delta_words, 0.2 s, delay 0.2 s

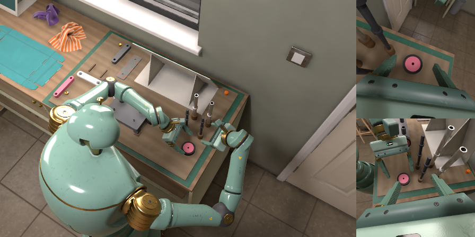R 140 1259 620, -51 70 50, 51 -21 83, 81. L 41 1359 624, 62 75 -24, -37 1 -93, 95. Base. Camera 2248, 0 88 48, 100 0 0

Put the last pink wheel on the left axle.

R right 0 tipaway 0 L right 9 down 11 near 5 tipnear 1 tipright 3 B500500500
